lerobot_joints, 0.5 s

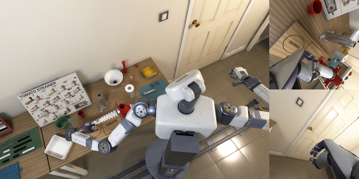R joints 80 101 -96 126 47 -21 40, 476 -397 1125, 37 8 -93, 91 19 38, 8, tips 15 35 125, 23 59 125, 6 59 125, -10 40 66, -22 39 60. L joints -43 34 65 59 103 -104 41, 103 591 956, 53 -85 0, -25 -15 96, 31, tips 16 -24 124, 23 -69 125, 6 -70 125, -11 -43 56, -22 -42 51. Torso joints 840. Base. Camera -348 155 2270, 50 12 -86, 10 -99 -7
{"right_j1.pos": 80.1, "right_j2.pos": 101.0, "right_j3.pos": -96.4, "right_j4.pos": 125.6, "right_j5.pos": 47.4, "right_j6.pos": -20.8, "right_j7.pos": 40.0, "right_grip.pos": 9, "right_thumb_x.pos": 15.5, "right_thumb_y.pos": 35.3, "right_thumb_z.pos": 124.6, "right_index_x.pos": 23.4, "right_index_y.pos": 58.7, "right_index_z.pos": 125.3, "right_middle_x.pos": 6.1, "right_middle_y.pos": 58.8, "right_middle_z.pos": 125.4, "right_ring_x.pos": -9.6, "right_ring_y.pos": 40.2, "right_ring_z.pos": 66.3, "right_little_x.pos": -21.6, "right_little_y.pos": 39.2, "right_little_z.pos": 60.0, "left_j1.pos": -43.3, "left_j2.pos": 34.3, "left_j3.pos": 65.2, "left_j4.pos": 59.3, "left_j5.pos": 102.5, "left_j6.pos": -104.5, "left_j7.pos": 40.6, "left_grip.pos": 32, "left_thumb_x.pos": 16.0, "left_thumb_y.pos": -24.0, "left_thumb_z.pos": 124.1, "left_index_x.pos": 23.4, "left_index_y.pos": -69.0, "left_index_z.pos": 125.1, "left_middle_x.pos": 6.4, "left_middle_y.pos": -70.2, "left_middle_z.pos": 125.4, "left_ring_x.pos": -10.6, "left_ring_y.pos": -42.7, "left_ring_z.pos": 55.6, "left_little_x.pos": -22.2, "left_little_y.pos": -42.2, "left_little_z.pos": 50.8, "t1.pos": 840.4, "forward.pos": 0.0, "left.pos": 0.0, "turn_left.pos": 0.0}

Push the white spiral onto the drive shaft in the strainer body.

{"right_j1.pos": 80.1, "right_j2.pos": 101.0, "right_j3.pos": -96.4, "right_j4.pos": 125.6, "right_j5.pos": 47.4, "right_j6.pos": -20.7, "right_j7.pos": 39.9, "right_grip.pos": 9, "right_thumb_x.pos": 15.5, "right_thumb_y.pos": 35.3, "right_thumb_z.pos": 124.6, "right_index_x.pos": 24.0, "right_index_y.pos": 59.0, "right_index_z.pos": 125.3, "right_middle_x.pos": 6.1, "right_middle_y.pos": 58.7, "right_middle_z.pos": 125.4, "right_ring_x.pos": -9.7, "right_ring_y.pos": 40.2, "right_ring_z.pos": 66.4, "right_little_x.pos": -21.4, "right_little_y.pos": 39.2, "right_little_z.pos": 60.1, "left_j1.pos": -39.6, "left_j2.pos": 28.6, "left_j3.pos": 70.7, "left_j4.pos": 59.6, "left_j5.pos": 105.4, "left_j6.pos": -101.8, "left_j7.pos": 22.9, "left_grip.pos": 17, "left_thumb_x.pos": 18.6, "left_thumb_y.pos": -52.9, "left_thumb_z.pos": 114.1, "left_index_x.pos": 21.1, "left_index_y.pos": -54.1, "left_index_z.pos": 120.3, "left_middle_x.pos": 5.7, "left_middle_y.pos": -55.3, "left_middle_z.pos": 120.3, "left_ring_x.pos": -10.8, "left_ring_y.pos": -43.0, "left_ring_z.pos": 55.2, "left_little_x.pos": -21.8, "left_little_y.pos": -42.1, "left_little_z.pos": 50.8, "t1.pos": 840.4, "forward.pos": -0.1, "left.pos": 0.2, "turn_left.pos": 0.0}
